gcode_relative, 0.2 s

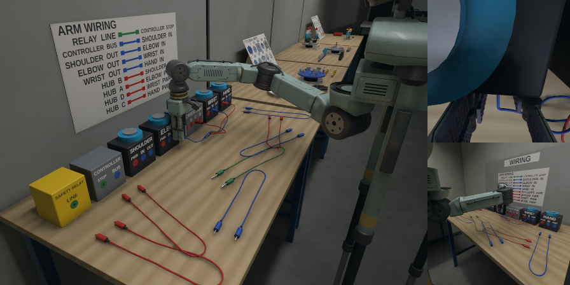R 786 107 56, 0 0 -100, 7 -100 0, 30. Base. Camera 203 954 547, 41 -79 -46, -89 -46 0

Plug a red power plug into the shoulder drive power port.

G91 G1 X-9.4 Y3.0 Z11.0
